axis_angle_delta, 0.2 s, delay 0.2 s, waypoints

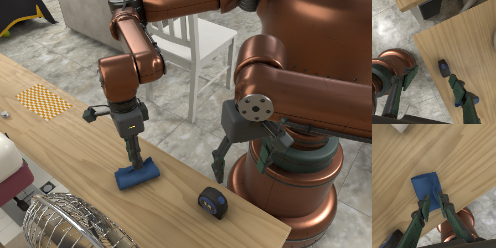R 630 -266 802, 3 6 -100, -46 -88 -7, 23. L 574 12 916, 1 0 -100, 78 -62 0, 85. Camera 971 173 1466, -56 -43 -71, -61 80 -1

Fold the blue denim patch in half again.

right position: 0.0 -0.1 -1.1; rotation: 0.96 -0.29 0.02 0.4
left position: 0.0 -0.1 0.0
